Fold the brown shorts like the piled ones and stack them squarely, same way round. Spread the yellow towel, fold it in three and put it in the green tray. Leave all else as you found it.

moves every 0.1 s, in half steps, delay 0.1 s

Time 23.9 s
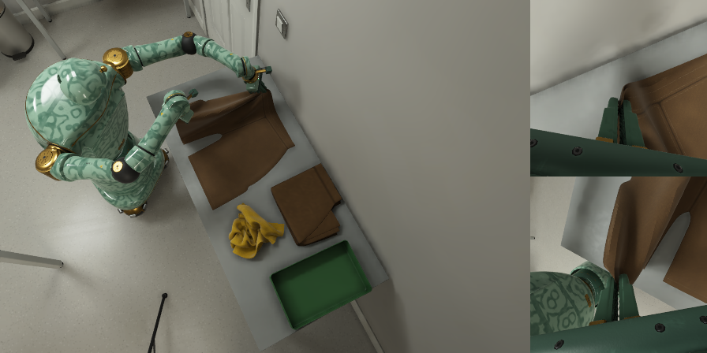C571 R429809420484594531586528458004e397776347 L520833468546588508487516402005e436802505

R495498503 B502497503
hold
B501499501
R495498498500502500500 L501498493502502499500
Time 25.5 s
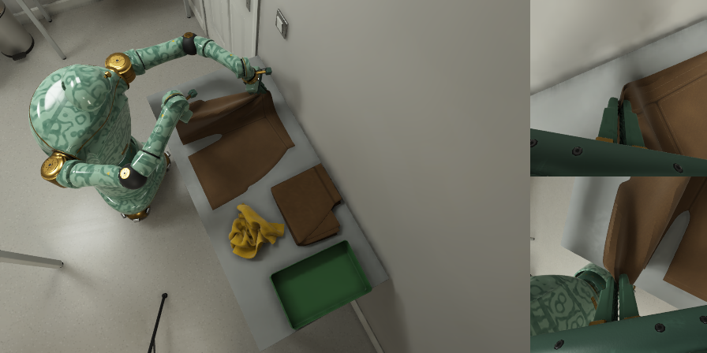C571 R429809419485594530586528457004e404777341 L519833467546588508486516402005e437802505

R480498514500502500500 L484498509 B511493504
R482498513 L484498509500502500500 B511492505
R481498515501502502500 L484498509500502500500 B512492505
R478498517 L483496510 B513492505
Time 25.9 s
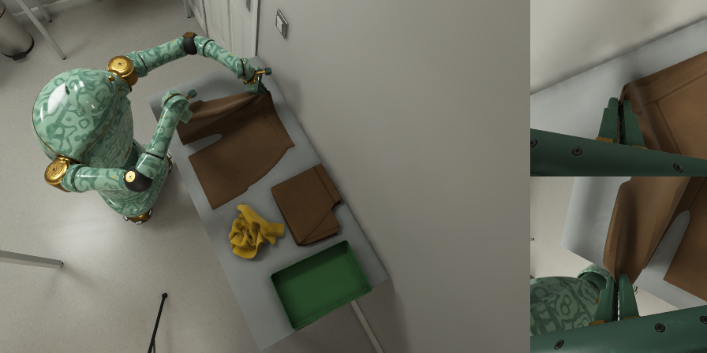C571 R428809419485594530586528457004e409777339 L519833467546588508486516402005e437802506

R479500516500502500500 L484498509500502500500 B513491505
R479498516500502500500 L483500510 B513491506
R477498516502502499500 L480498509500502500500 B513491506
R476498518500502500500 L481498511500504500500 B513491506
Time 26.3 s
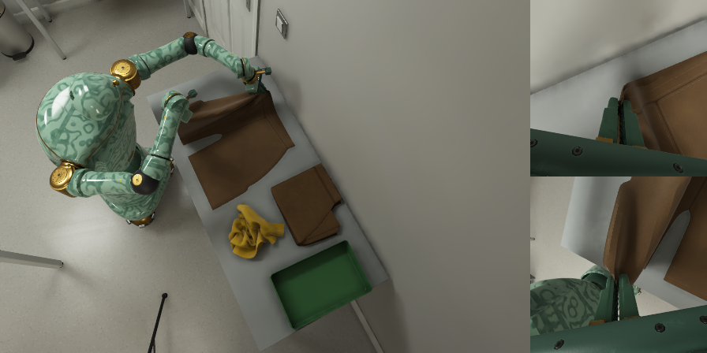C571 R428809419485594531586528457004e415777336 L519833467546588508486516402005e437803506

R478498517501504502500 L483498510 B514491506
R476498518 L483498510500502500500 B514490505
R478498517500502500500 L481500511 B514490506
R476498518500502500500 L480498509502502499500 B514490506
